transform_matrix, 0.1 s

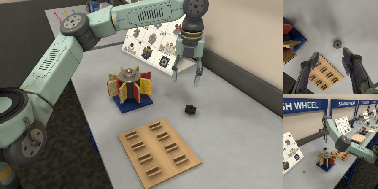R 766 51 1005, -1 0 -100, 75 -67 -1, 62. Base. Camera 367 -442 1396, 34 73 -60, 90 -43 -2
matrix: 0.665 0.747 -0.008 0.766 0.747 -0.665 0.001 0.051 -0.005 -0.006 -1.000 1.005; gripper: 0.062
base: 0.000 0.000 0.000

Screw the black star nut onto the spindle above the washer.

matrix: 0.703 0.711 -0.002 0.784 0.711 -0.703 -0.002 0.032 -0.002 0.000 -1.000 0.957
